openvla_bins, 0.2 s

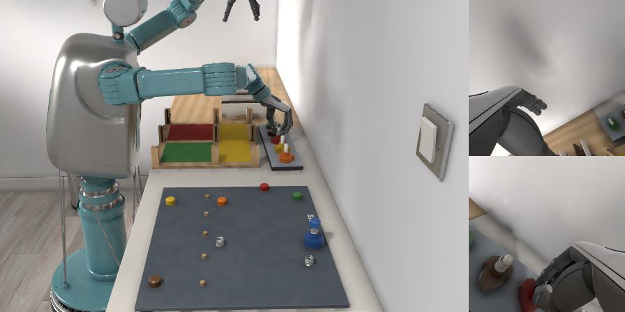R 156 -89 1642, 3 92 39, 100 0 -7, 10, tips 15 32 124, 22 56 126, 4 58 125. L 24 -499 1700, 0 91 41, -97 10 -23, 96, tips 15 12 123, 21 -106 124, 4 -106 125. Base. Camera 652, 0 -91 -41

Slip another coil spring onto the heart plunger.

128 128 128 128 128 128 31 127 124 128 128 130 128 128 130 128 128 128 128 128 128 128 255 128 128 128 128 128 128 128 128 128 128 128 128
